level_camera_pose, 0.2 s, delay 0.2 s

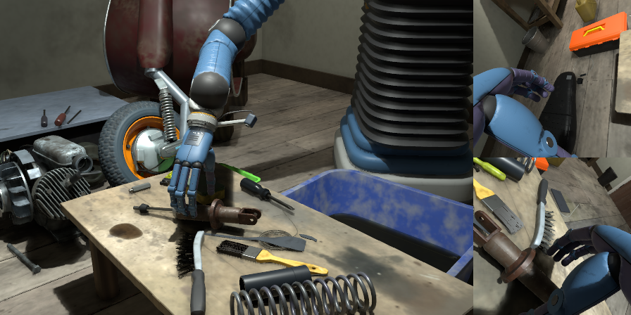R -79 474 930, 0 100 0, -34 0 -94, 92, tips 15 -13 142, 23 94 143, 6 94 142, -10 95 137. L 484 116 788, 0 100 0, 10 0 99, 116, tips 15 27 139, 23 -111 142, 6 -111 142, -11 -112 137. Camera 770, 0 38 93, 100 1 0
R480619483500600500466500406092t500500500i500500500m500500500r500500500 L621529447500600500510500599116t500500500i500500500m500500500r500500500

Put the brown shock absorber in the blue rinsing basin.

R480627482500600500465500406066t499511500i500482500m500483500r500483500
